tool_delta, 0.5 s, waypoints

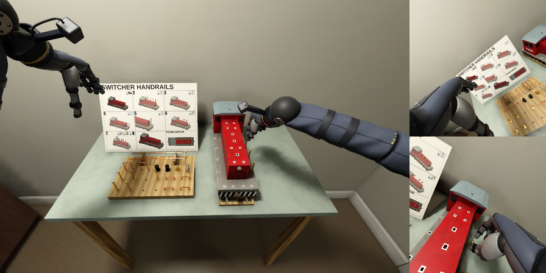R 168 424 499, -17 98 7, 9 -5 99, 4, tips 15 34 125, 15 61 125, 7 44 69, -10 41 61, -22 40 55. L -298 220 398, 0 100 0, 2 0 -100, 96, tips 15 12 123, 21 -106 124, 4 -106 125, -13 -107 122, -28 -104 102. Base. Camera 1373, 0 65 76, 100 0 0

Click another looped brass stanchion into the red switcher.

R502500487500500500503t500498500i500502500m500500503r500499505l501499504 L500500500
